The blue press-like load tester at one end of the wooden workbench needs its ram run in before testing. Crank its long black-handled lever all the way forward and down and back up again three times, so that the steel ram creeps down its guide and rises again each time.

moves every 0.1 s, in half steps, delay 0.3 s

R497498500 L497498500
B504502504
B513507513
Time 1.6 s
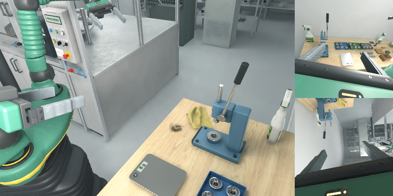C536 R447571356559531574420513558110e370543374 L455578504556539426420499439110e372544490

B524514526
B534521537
B542527546
B548530552
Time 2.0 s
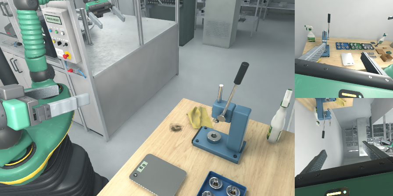C536 R451571359557530576418514556110e373543375 L455577507558539428422500437110e374544492

B551531555
B550531554
B545528549
B538523542
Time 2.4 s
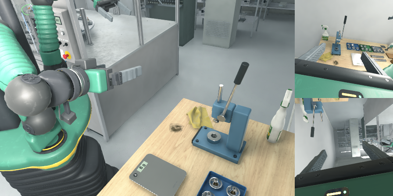C536 R481571389545531584411513543110e396543391 L463578536568539437432499426110e382544507

B529517532
B518510519
hold
hold
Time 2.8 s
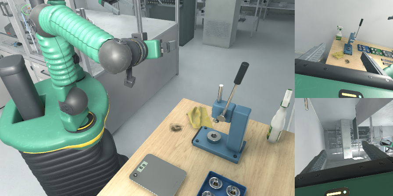C536 R503571423533532589406513530110e422543412 L465579565576539447443499418110e389544524

hold
hold
hold
hold
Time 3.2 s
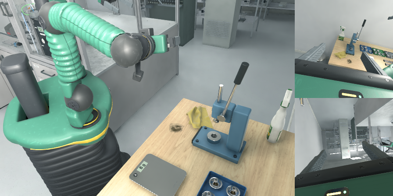C536 R505571426531531590405513528110e427543417 L464578568577539449445499416110e390544527

hold
hold
hold
hold
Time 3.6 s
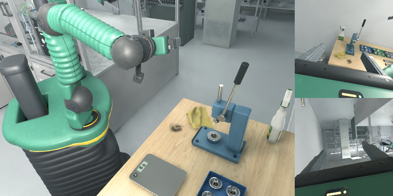C536 R506571426531531590405513528110e427543417 L465578568577539449445499416110e390544528

R504500499496498498460
R512502505489494496460
R519504510479492494460
R526506512475490492472
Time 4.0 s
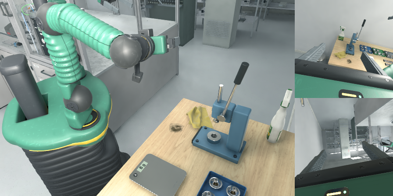C536 R505571426531531590405514528110e427543417 L464578568577539449445499417110e390544528

R530508514471488490500
R533510514468486490500
R536510514465488490500
R536510514465488490500
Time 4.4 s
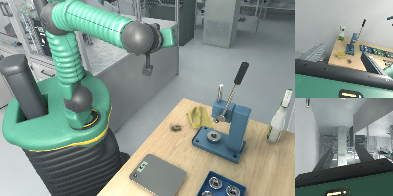C536 R510573428527544586404521519066e430543417 L464578568577539449445499416110e390544528

R534510513467486489500
R534510513467486489500
R536510512467488489500
R535510510467488489500
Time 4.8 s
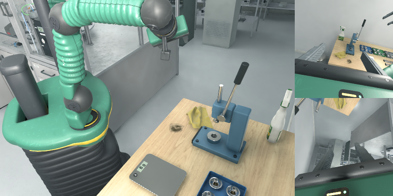C536 R519576431522563575405531502066e435544418 L464578568577539449445499416110e390544528

R535510510467486489500
R536510509466486487500
R537510510466486487500
R536510509465486490500
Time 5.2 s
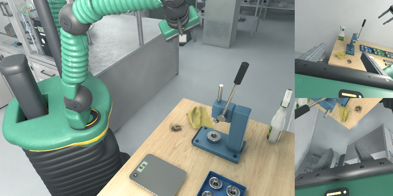C536 R527579434520578559408536483066e441545419 L464578568577539449445499416110e390544528

R538510507465488490500
R539512506467488489500
R538512505467486489500
R537512503467486489500
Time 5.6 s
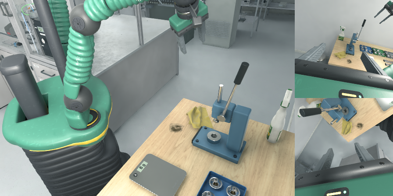C536 R535581436521590539414536464066e448547422 L464578568577539449445499416110e390544528

R537512503467486489500
R538514505467486489500
R538514502466486487500
R538516499466486487500
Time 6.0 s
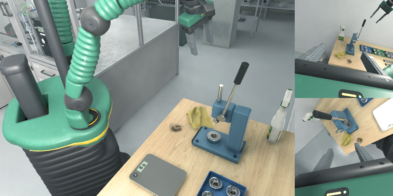C536 R544585437525595519421531447066e454550426 L464578568577539449445499416110e390544527

R537516497465486490500
R536518496465488490500
R536520493466486487500
R533522490467486489500
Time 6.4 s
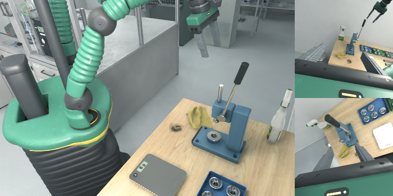C536 R553589438531595497430521432066e458552432 L464578568577539449445499416110e390544527

R527520488471488490500
R520518486475490492500
R514512488481492493500
R508508491488496495500
